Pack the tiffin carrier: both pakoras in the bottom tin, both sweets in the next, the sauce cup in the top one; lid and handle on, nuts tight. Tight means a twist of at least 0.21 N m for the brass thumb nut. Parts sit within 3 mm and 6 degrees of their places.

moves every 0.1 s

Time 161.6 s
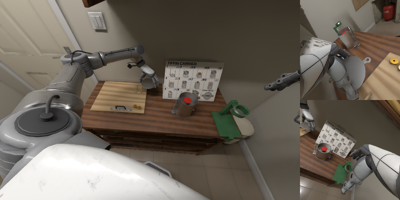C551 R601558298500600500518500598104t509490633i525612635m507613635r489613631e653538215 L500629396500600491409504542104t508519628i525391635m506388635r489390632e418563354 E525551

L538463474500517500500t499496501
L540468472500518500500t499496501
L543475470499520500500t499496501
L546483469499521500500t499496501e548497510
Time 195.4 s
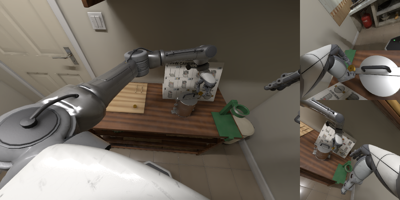C551 R601558298500600500518500598104t509490633i525612635m507613635r489613631e653538215 L581616360500600500436500577011t515468634i517430635m507452568r488453560e485561354 E525551

L498507499
L498503499
hold
hold
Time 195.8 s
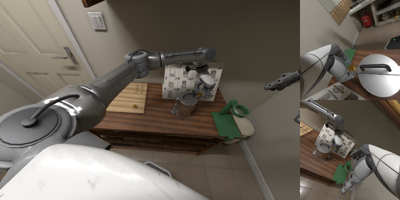C551 R601558298500600500518500598104t509490633i525612635m507613635r489613631e653538215 L581619360500600500436500577011t516468634i517430635m507452568r488453560e485562353 E525551

hold
L498499500
hold
hold
Lt501490498i501510498
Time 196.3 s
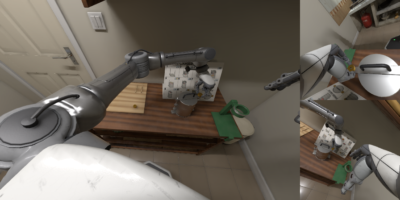C551 R601558298500600500518500598104t509490633i525612635m507613635r489613631e653538215 L581619360500600500436500577011t516468634i517430635m507452568r488453560e485563354 E525551

Lt500497499i500503499
Lt500501500i500499500
hold
Lt500501500
L499499499t500501500i501500500
L499499499t499503500i500498500
Lt499507500i500493500m500501504r500502503
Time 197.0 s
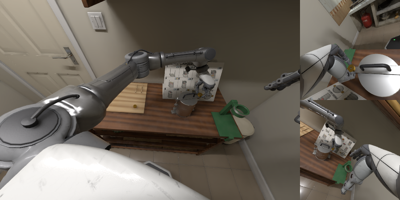C551 R601558298500600500518500598104t509490633i525612635m507613635r489613631e653538215 L581619360500600500436500577014t515470634i517427636m507452568r488453560e485563353 E525551

Lt499507500m500501506r500501505
Li500496500m500500506r500501506
Lm500500507r501501506
Lm500500506r501501505
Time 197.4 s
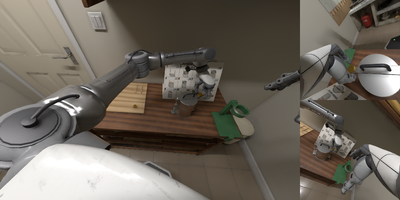C551 R601558298500600500518500598104t509490633i525612635m507613635r489613631e653538215 L581619360500600500436500577024t514477634i516421636m507452575r489455566e485563353 E525551

Lm500501505r500502504
Lr500501503
hold
Lt500501500
L498497499
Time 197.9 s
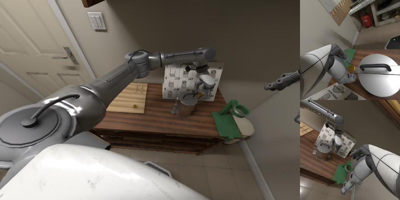C551 R601558298500600500518500598104t509490633i525612635m507613635r489613631e653538215 L581619360500600500436500577024t514477634i516421636m507453580r489456571e485563353 E525551

L498490499
L497481499
L492471500501499499500
L482468501
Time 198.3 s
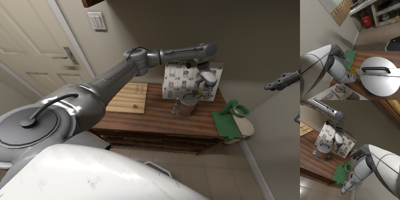C551 R601558298500600500518500598104t509490633i525612635m507613635r489613631e652538215 L580612360501600501436500577025t514478634i516421636m507453580r489456571e483559355 E525551

L462477502502499498500e458491513
L443490503503498496500e435498515
L433498504503497495500e424503511
L431501504503497496500e426502505
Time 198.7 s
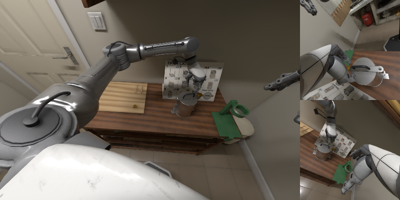C551 R601558298500600500518500598104t509490633i525612635m507613635r489613631e653538215 L560606362506600506434500575025t514478634i516421636m507453580r489456571e458557360 E525551

L433505504503497496500e428504498
L434510504503497496500e429505492
L436517504503497496500e433506487
L437524504503497497500
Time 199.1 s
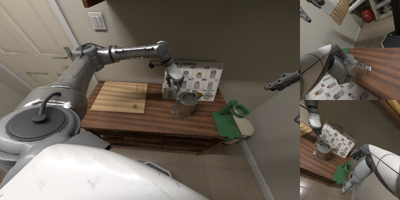C551 R601558298500600500518500598104t509490633i525612635m507613635r489613631e653538215 L533610364512599512430500572025t514478634i516421636m507453580r489456571e427558358 E525551

L439527504503498497500
L439527504503498497500
L439528503503497497500
L440528503504497496500e450496471
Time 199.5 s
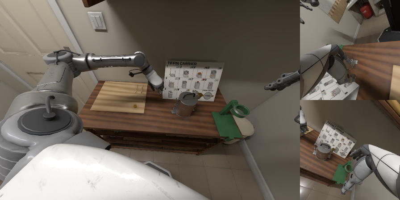C551 R601558298500600500518500598104t509490633i525612635m507613635r489613631e653538215 L508621366516597517427500569025t514478634i516421636m507453580r489456571e403560347 E525551

L440528503504498496500
L441528503504498497500
L445526502503497498500
L452522502503497498500
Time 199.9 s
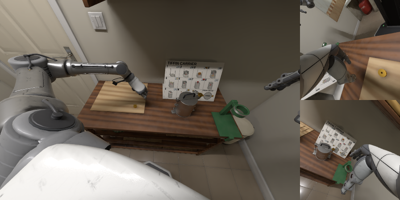C551 R601558298500600500518500598104t509490633i525612635m507613635r489613631e653538215 L487632367521595523425500567025t514478634i516421636m507453580r489456571e385557334 E525551

L464516502502498498500
L476510501502499499500
L489505500
hold
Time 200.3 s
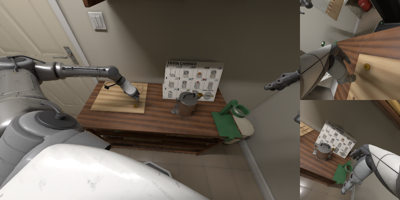C551 R601558298500600500518500598104t509490633i525612635m507613635r489613631e654538215 L473638368522594526424500564025t514478634i516421636m507453580r489456571e379555328 E525551

L500499499
hold
hold
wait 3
L502500499
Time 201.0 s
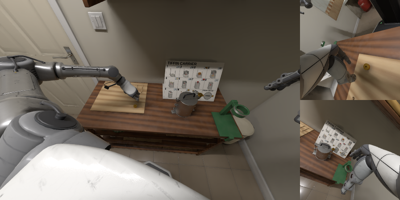C551 R601558298500600500518500598104t509490633i525612635m507613635r489613631e653538215 L473638368522594526424500564025t514478634i516421636m507453580r489456571e379555328 E525551

hold
hold
hold
L498506495
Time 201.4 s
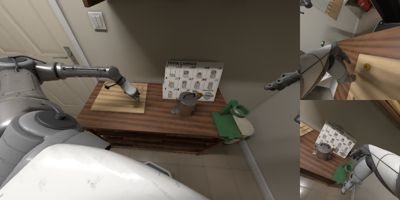C551 R601558298500600500518500598104t509490633i525612635m507613635r489613631e653538215 L473638368522594526424500565025t514478634i516421636m507453580r489456571e379555328 E525551

L496514491
L495522488
L495526488e501512499
L497526492e503513501
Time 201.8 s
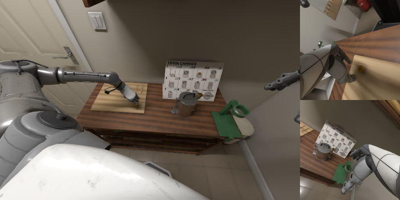C551 R601558298500600500518500598104t509490633i525612635m507613635r489613631e654538215 L472647364522594526424500565025t514478634i516421636m507453580r489456571e378559327 E525551

L499524495e504514502
L500520497
L500515499
L500508500
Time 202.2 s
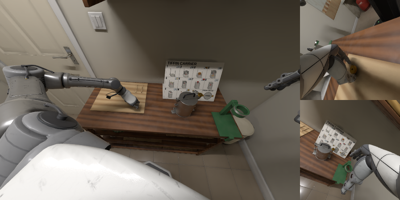C551 R601558298500600500518500598104t509490633i525612635m507613635r489613631e653538215 L471655363522594526424500565025t514478634i516421636m507453580r489456571e380564328 E525551

L499502499
hold
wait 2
Lt501497500i500504500
Lt501494501i500507500
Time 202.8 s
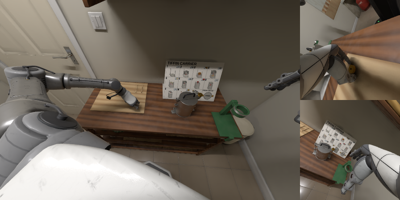C551 R601558298500600500518500598104t509490633i525612635m507613635r489613631e653538215 L471657364522594526424500565024t514477634i516421636m507453580r489456571e380565328 E525551

Lt501491501i500510500
Lt502490501i500508500
Lt501495500i500506500
Lt500499499i500503499
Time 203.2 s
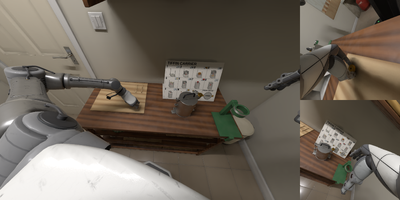C551 R601558298500600500518500598104t509490633i525612635m507613635r489613631e653538215 L471657364522594526424500565012t515469635i516428636m507453580r489456571e380564328 E525551

Lt500494498i501508498m500500499r500500499
Lt501488496i502513496m500500497r500500497
Lt501489497i502511497m500500496
Lt500494498i501506498r500500497
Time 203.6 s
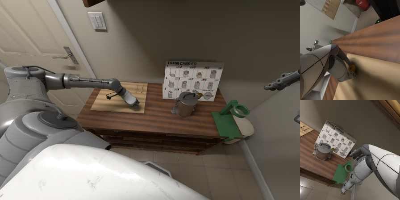C551 R601558298500600500518500598104t509490633i525612635m507613635r489613631e653538215 L471657364522594526424500565011t515469634i516430635m507453577r489456569e380565328 E525551

Lt500495499m500500497r500500497
Lt500494499m500500497r500500497
L500496499t500494499m500500497r500500497
L500490499
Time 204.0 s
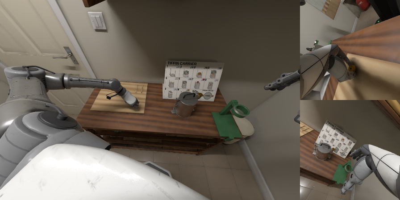C551 R601558298500600500518500598104t509490633i525612635m507613635r489613631e653538215 L471656363522594526424500565012t515470634i516430635m507453573r489456565e380564328 E525551

L505484498t500494499i501506499m500499498r500499498
L514479497
L526475496
L537473495
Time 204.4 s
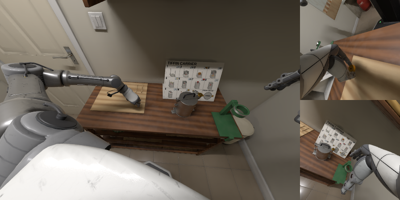C551 R601558298500600500518500598104t509490633i525612635m507613635r489613631e654538215 L477648363522594526423500564012t515470634i517430635m507452571r489455563e381562329 E525551

L544471493
L547469493500500499500
L548469492e525505521
L548469492e529503523
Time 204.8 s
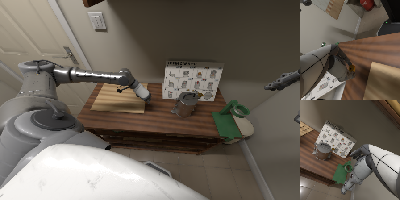C551 R601558298500600500518500598104t509490633i525612635m507613635r489613631e653538215 L494638361522594526424500564012t515469634i517430635m507452571r489455563e389563337 E525551

L548469492e532505523
L548469493
L548469492
L548468492
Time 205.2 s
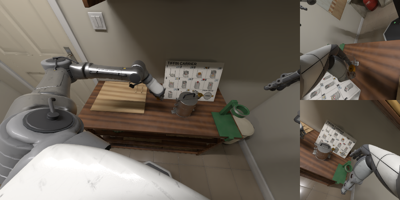C551 R601558298500600500518500598104t509490633i525612635m507613635r489613631e653538215 L514625358522594526424500564012t515469634i517430635m507452571r489455563e403565346 E525551

L548469492
L547469493
L544475493
L538485493
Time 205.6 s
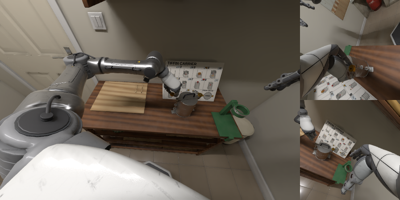C551 R601558298500600500518500598104t509490633i525612635m507613635r489613631e653538215 L537612355522594526424500564012t515469634i517430635m507452571r489455563e421565355 E525551

L528497495t501493498i501507498m500500499r500499499
L514507497t501491498i501508498m500500498
L504509499t501490497i501510497m500499498r500499498
L499505499t501492498i501508498m500499498
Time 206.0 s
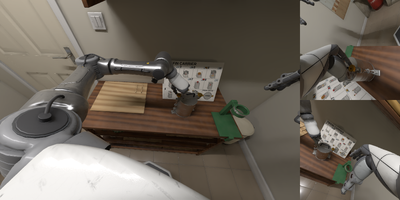C551 R601558298500600500518500598104t509490633i525612635m507613635r489613631e653538215 L545613354522594526424500564012t515469634i517430635m507452570r489454562e429568356 E525551

Lt501494499i501506499
Lm499500500
Lm500501501r500500501
hold
hold
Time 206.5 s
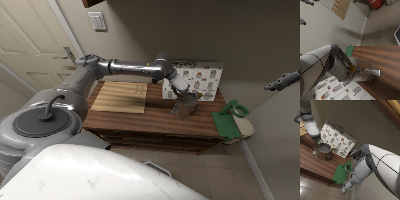C551 R601558298500600500518500598104t509490633i525612635m507613635r489613631e653538215 L545613353522594526424500564012t515469634i517430636m507452569r489454562e429569356 E525551

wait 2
L498499500
L497499500
L498499499
hold
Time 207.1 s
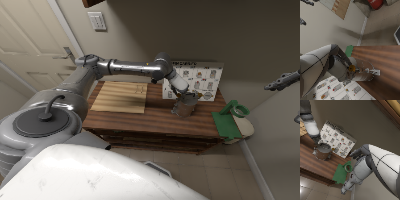C551 R601558298500600500518500598104t509490633i525612635m507613635r489613631e653538215 L544613354523594526424500564012t515469634i517430636m507452570r489454562e428568356 E525551

L499499499
hold
L498503499
L498507499500500501500
L498509499
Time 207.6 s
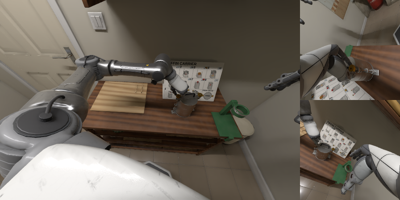C551 R601558298500600500518500598104t509490633i525612635m507613635r489613631e653538215 L544615354522594526424500564012t515469634i517430636m507452570r489454562e428569356 E525551

L499508499
L499508499
L499507500t501493498i500508498
L499504500t501494498i500507498
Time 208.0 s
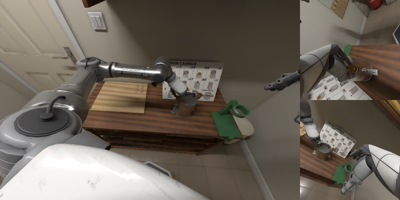C551 R601558298500600500518500598104t509490633i525612635m507613635r489613631e653538215 L544619354522594526424500565012t515469634i516430636m507452570r489454562e428571355 E525551

L499501499
Lt501495499
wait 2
Lt501497499i501504499
Lt500499500i500499500
Lt500501500
Li500499500
Lt500501500
Lt500501500i500499500
Lt499505500i500495500
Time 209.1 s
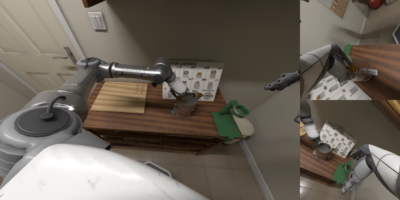C551 R601558298500600500518500598104t509490633i525612635m507613635r489613631e653538215 L544619353522594526424500564015t515471634i516427636m507452570r489454562e429571355 E525551

Lt499506500i500495500m500501505r500502504
Lt499504500m499500507r500502507
Lt500502500m499500507r500502507
Lm499500505r500501505
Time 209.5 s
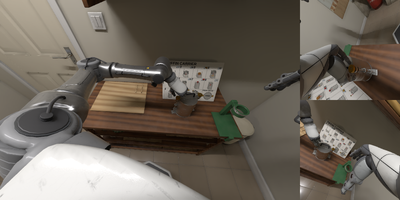C551 R601558298500600500518500598104t509490633i525612635m507613635r489613631e653538215 L544619353522594526424500564022t514476634i516422636m507453575r489456567e429571355 E525551

hold
Lm500500502
Lm500500502
hold
Lr500500501
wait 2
Rm500499500
Ri497500500m499484499r500491501
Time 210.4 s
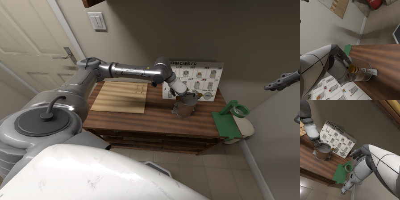C551 R601558298500600500518500598104t509490633i525612635m507613635r489613631e653538215 L544619353522594526424500564022t514476634i516422636m506454580r489457572e429571355 E525551

Ri494500500m498457486r499460495
Ri493500500m500441461r500434467
Ri494500499m501454449r500444446
Rm502479461r502473451
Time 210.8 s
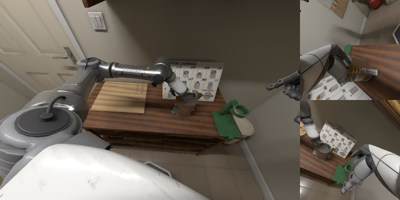C551 R601558298500600500518500598075t509490633i518611635m506552599r488548601e653538215 L544619353522594526424500564022t514476634i516422636m506454580r489457572e429571355 E525551

Rr501495474
Rm500499495r501500490
Rr500500495
hold
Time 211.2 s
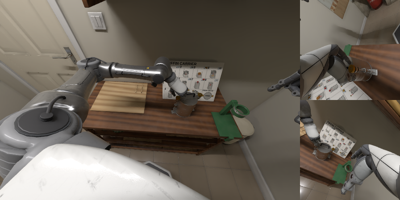C551 R601558298500600500518500598071t509490633i516608636m506547581r489543573e653538215 L544619353522594526424500564022t514476634i516422636m506454580r489457572e429571355 E525551

R497500500500500502500
R495501501499502505500
R492501502498505508500e500501506
R489502504497507511500e500500508
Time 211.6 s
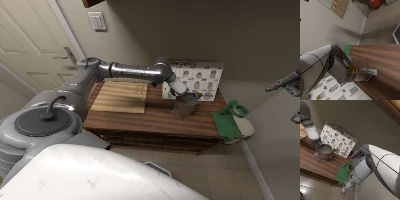C551 R600559299495600499520502598071t509490633i516608636m506547581r489543572e653539216 L544619353522594526424500564022t514476634i516422636m506454580r489457572e429572355 E525551

R487503505496509514500e500502509
R484504506495512517500e499503513
R482504508493514519500e500503514
R480502510491516521500e499500517
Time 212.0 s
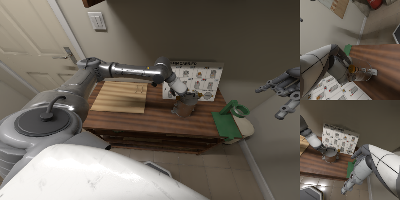C551 R592560302469595494535517592071t509490633i516608636m506547581r489543572e653539220 L544619353522594526424500564022t514476634i516422636m506454580r489457572e429571355 E525551

R479503511489519523500e499501517
R478502512487522525500e498503519
R478502514485525526500e498503519
R478502517482528526500e497500521
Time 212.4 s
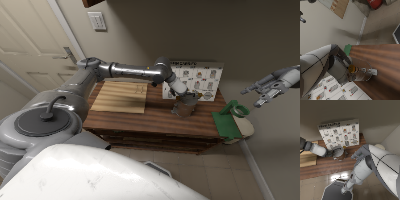C551 R582561307436576492549549572071t509490633i516608636m506547581r489543571e652539228 L544619353522594526424500564022t514476634i516422636m506454580r489457572e429571355 E525551

R479503519479530525500e496499523
R480504521476532524500e496501524
R481505523473535523500e495499525
R484507524470537522500e494496524
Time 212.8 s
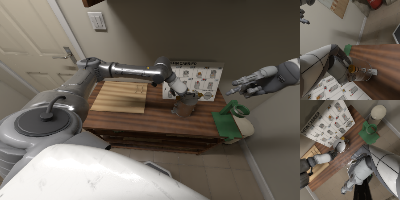C551 R572562317413548508548585523071t509490633i516608636m506547581r489543571e651538237 L544619353522594526424500564022t514476634i516422636m506454580r489457572e429571355 E525551

R486509524468538520500e493498525
R489512525465539517500e492496526
R491515525463540515500e491495526
R494517525461541512500e490493526
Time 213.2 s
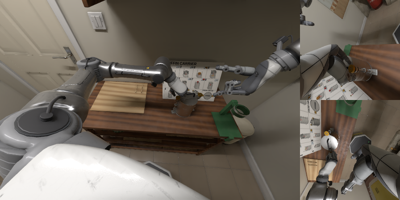C551 R568566329415536538518588456071t509490633i516608636m506547581r489543571e647536247 L544619353522594526424500564022t514476634i516422636m506454580r489457572e429571355 E525551

R496519523460542510500e489493526
R498520521459542508500e489492524
R500520519459542505500e488492524
R502520518459542503500e487490523
